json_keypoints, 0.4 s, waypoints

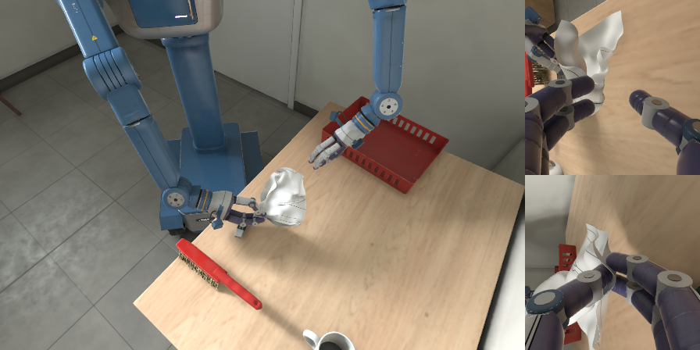R 575 187 55, 21 90 -38, 18 -41 -89, 0, tips 0 -6 146, 12 3 147, -12 3 148. L 467 375 131, 14 -68 -72, -43 62 -66, 30, tips 0 24 146, 12 -24 147, -12 -23 147. Camera 997 153 799, -60 6 -80, 13 99 -2
{"right": {"points": [550.3, 78.1, 99.9, 573.1, 190.7, 63.8, 576.7, 182.4, 46.0], "thumb": [0.0, -6.5, 145.8], "index": [11.5, 2.6, 146.5], "middle": [-11.5, 2.9, 147.5]}, "left": {"points": [450.6, 456.4, 217.8, 456.7, 390.9, 114.4, 478.2, 359.9, 147.4], "thumb": [0.0, 23.7, 145.6], "index": [11.5, -23.7, 146.7], "middle": [-11.5, -23.4, 146.6]}}

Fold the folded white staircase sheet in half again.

{"right": {"points": [550.4, 78.1, 99.9, 573.2, 190.7, 63.9, 576.8, 182.5, 46.1], "thumb": [0.0, 14.5, 133.9], "index": [11.5, -11.3, 138.4], "middle": [-11.5, -15.3, 138.1]}, "left": {"points": [434.7, 449.1, 218.7, 449.8, 379.2, 120.3, 475.8, 361.7, 144.8], "thumb": [0.0, 19.0, 145.3], "index": [11.5, -20.4, 146.4], "middle": [-11.5, -20.1, 146.4]}}
